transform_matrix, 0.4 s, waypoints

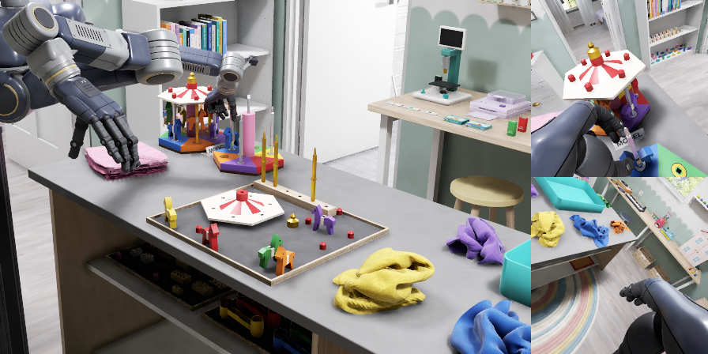R 296 -472 386, 1 0 -100, 94 -34 1, 96, tips 15 -12 123, 21 106 124, 4 106 125, -13 107 122, -28 104 102. L 424 629 145, 25 27 -93, 72 -69 -1, 27, tips 15 -25 125, 24 -68 125, 7 -68 126, -10 -40 66, -21 -39 59. Base. Camera 599 -1691 816, -2 94 -35, 100 3 2
right matrix: 0.343 0.939 0.007 0.296 0.939 -0.343 0.000 -0.472 0.002 0.007 -1.000 0.386; gripper: 0.096; thumb: 0.015 -0.012 0.123; index: 0.021 0.106 0.124; middle: 0.004 0.106 0.125; ring: -0.013 0.107 0.122; little: -0.028 0.104 0.102
left matrix: 0.650 0.719 0.247 0.424 0.666 -0.695 0.272 0.629 0.367 -0.012 -0.930 0.145; gripper: 0.027; thumb: 0.015 -0.025 0.125; index: 0.024 -0.068 0.125; middle: 0.007 -0.068 0.126; ring: -0.010 -0.040 0.066; little: -0.021 -0.039 0.059
base: 0.000 0.000 0.000

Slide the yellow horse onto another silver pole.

right matrix: 0.330 0.944 0.000 0.296 0.944 -0.330 -0.001 -0.473 -0.001 0.001 -1.000 0.385
left matrix: 0.775 0.566 0.283 0.411 0.525 -0.825 0.212 0.576 0.353 -0.015 -0.935 0.200; gripper: 0.028; index: 0.024 -0.068 0.126; middle: 0.007 -0.067 0.126; ring: -0.010 -0.040 0.065
